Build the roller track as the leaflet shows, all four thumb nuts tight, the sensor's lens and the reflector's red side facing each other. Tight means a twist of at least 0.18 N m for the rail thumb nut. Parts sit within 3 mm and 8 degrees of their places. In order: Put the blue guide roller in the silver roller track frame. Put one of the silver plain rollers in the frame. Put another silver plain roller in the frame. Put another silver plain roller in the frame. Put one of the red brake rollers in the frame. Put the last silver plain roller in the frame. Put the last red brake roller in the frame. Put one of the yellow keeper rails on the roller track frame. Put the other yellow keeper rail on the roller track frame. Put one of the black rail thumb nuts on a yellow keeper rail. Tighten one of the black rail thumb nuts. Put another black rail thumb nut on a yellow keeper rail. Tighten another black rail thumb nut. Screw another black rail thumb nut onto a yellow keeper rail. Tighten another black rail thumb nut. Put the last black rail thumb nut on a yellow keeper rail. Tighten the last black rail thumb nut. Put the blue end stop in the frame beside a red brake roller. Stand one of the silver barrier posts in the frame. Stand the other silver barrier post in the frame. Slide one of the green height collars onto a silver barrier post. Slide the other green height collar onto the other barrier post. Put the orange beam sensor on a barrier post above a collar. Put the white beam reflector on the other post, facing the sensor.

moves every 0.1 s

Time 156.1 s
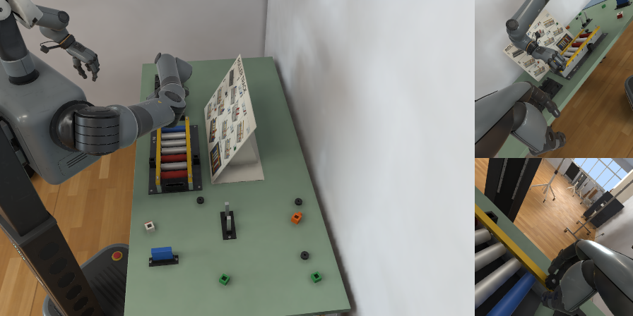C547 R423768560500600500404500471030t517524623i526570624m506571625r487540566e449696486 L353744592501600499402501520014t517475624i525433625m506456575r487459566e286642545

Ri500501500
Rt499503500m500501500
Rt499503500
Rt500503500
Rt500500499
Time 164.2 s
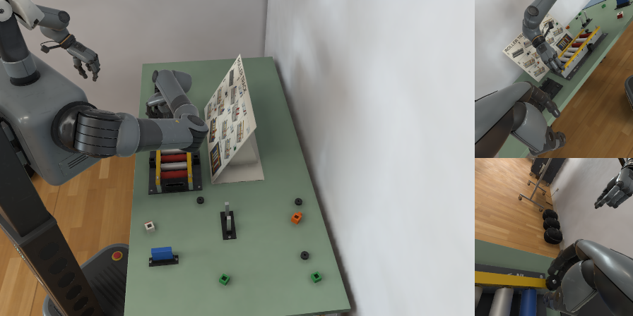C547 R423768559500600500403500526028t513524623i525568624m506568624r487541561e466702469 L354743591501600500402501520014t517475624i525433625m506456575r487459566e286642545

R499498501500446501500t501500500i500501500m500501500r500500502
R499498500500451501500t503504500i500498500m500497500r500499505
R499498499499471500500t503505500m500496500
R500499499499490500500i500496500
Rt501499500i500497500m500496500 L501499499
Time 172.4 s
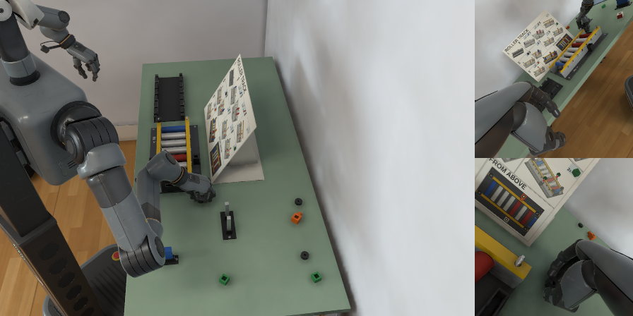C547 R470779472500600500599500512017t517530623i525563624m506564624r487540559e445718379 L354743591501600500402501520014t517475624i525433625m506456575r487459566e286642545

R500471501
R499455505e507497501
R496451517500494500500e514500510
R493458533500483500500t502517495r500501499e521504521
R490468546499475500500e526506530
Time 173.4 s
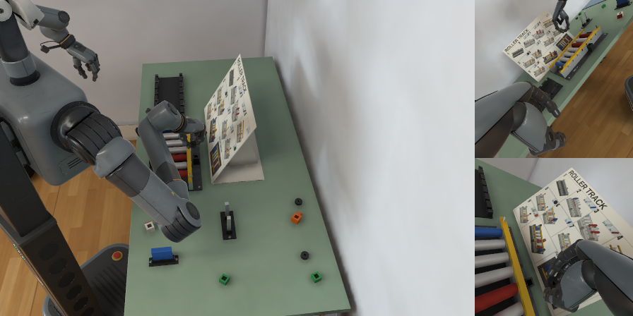C547 R461751513501600500568500574017t517530623i525563624m506564624r486542556e465720405 L353743591501600500402501520014t517475624i525433625m506456575r487459566e286642545

R487500559501471501500e516496545
R487500559501471501500
R486502559501470501500
R486503560501470501500
R487505559501471501500
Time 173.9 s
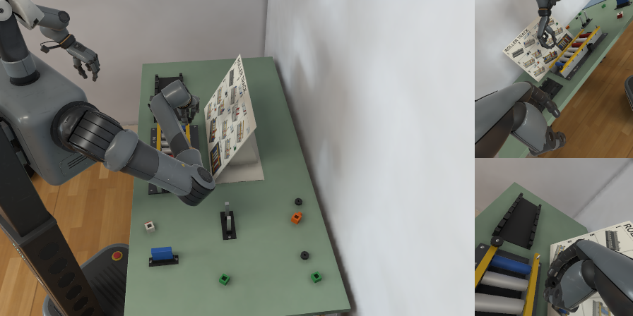C547 R453752545500600499518501598017t517530623i525563624m506564624r486542556e472716432 L354743591501600500402501520014t517475624i525433625m506456575r487459566e286642545

R488506556501473501500
R490511547502477501500
R493518532502484501500
R497520516501492500500
R499517505
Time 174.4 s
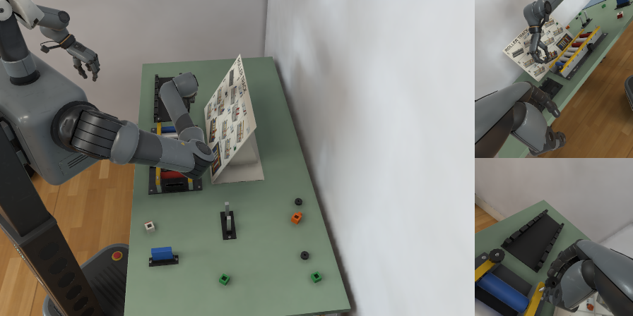C547 R449759563500600499488501599017t517530623i525563624m506564624r486542556e471711451 L353743591501600500402501520014t517475624i525433625m506456575r487459566e286642545

R500511501
hold
hold
hold
R500502499
R500504498501500501500
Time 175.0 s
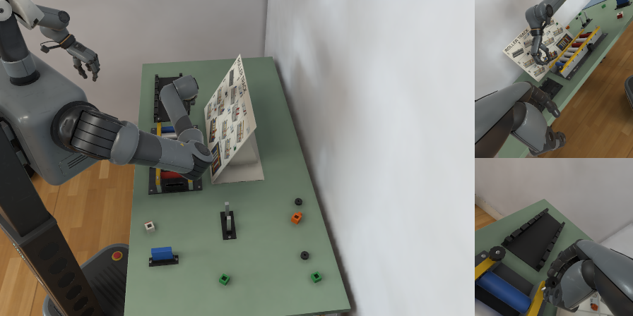C547 R449762563500600500488500599017t517530623i525563624m506564624r486542556e470712451 L354743591501600500402501520014t517475624i525433625m506456575r487459566e286642545

R500507499
R500507500500500500500t503518494i499493498
R500505500
hold
hold
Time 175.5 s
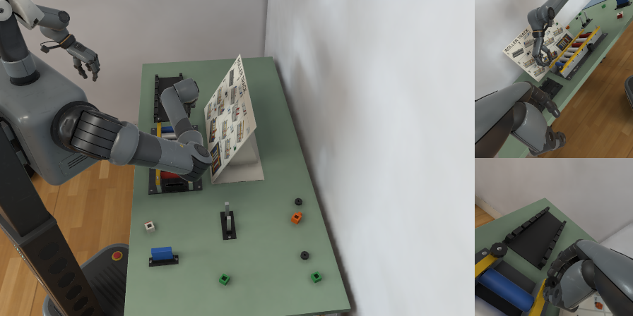C547 R449764563499600500488499599017t517530623i525563624m506564624r486542556e469713450 L354743591501600500402501520014t517475624i525433625m506456575r487459566e286642545

hold
R500502500t502523492i499489497m500488495
R500505500t502524491m500487495
R500506500
R500504500500504500500t503524491i499488496
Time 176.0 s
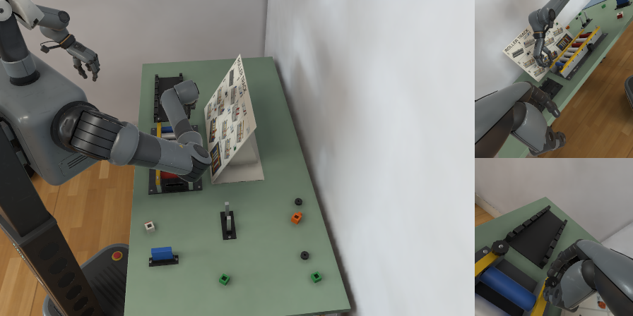C547 R449766563499600500489499599016t517530623i525563624m506564624r486542556e469713450 L354743591501600500402501520014t517475624i525433625m506456575r487459566e286642545

R499502501500524500500
R499502501500546500500
R499502502500556500500e461525511
R500502502500559500500e465512523
R500502502500559499500e467502533
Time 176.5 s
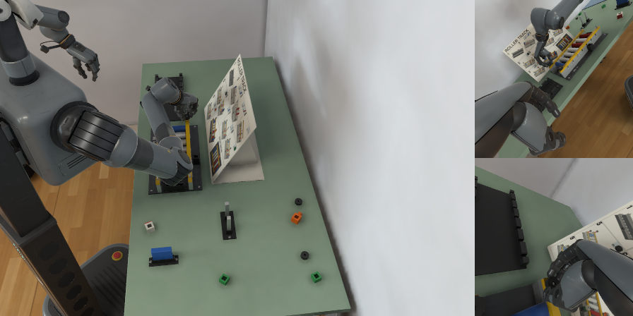C547 R449766563498600501561500579016t517530623i525563624m506564624r486542556e455723455 L353743591501600500402501520014t517475624i525433625m506456575r487459566e286642545

R501502502500559499500
R501502502500559499500i499490497e460489544
R501502501499555499500t502519494i499493498m500491497e473476546
R501501501499535499500t501506498i500497499m500497499
Rt500499500i500501500m500500499
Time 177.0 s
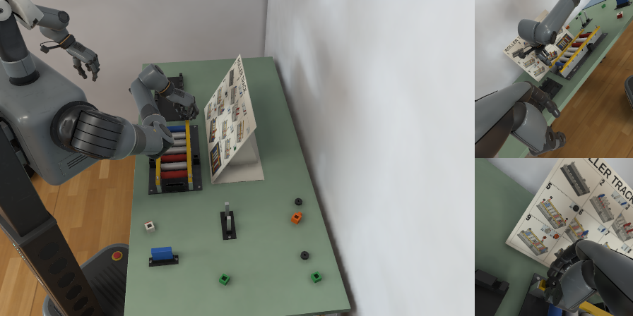C547 R450767564500600500600500495018t516530623i525563624m506565625r486542556e439716475 L353743591501600500402501520014t517475624i525433625m506456575r487459566e286642545

Rt501498500m500501500
Rt501498500i500502500m500501500
Rt501498500i500502500m500502500
Rt501496500i500504500m500504500
Rt500497500m500504500
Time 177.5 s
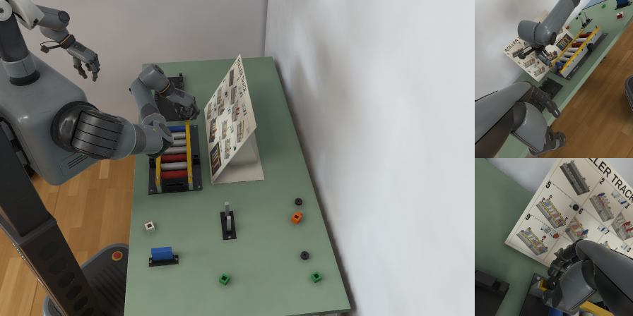C547 R450767564500600500600500495026t517525623i525567624m506568624r486542556e439716475 L353743591501600500402501520014t517475624i525433625m506456575r487459566e286642545

hold
Ri500502500m500501500r500499505
R501500499e504498500
R507500499500501500500r500500506e510496500
R513500501500500500500r500499505e514493501
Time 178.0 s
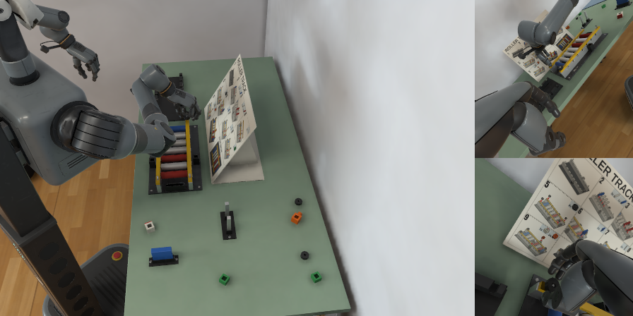C547 R451767564500600500600500495031t516522623i526569624m506570624r487542562e441715475 L353743591501600500402501520014t517475624i525433625m506456575r487459566e286642545

R511500509500498500500r500499505e510488507
R504500515500497500500t501503500e505484512
R490500514500496500500t502506500e501485513 L501500500
R478500509500495500500e501488509
R482500492501495500500t500501500e514498495
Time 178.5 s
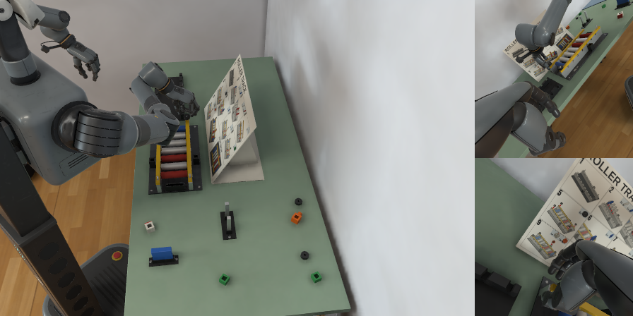C547 R447767569500600501600500502029t517524623i526569624m506571625r487540566e443708481 L354743591501600500402501520014t517475624i525433625m506456575r487459566e286642545

R493499476500495500500i500501500e525509480
R501501467499496501500e526514472
R504500468500496501500m500493498
R514500483499495501500i500495500m500496499
R521500503499495500500i500495500m500499500
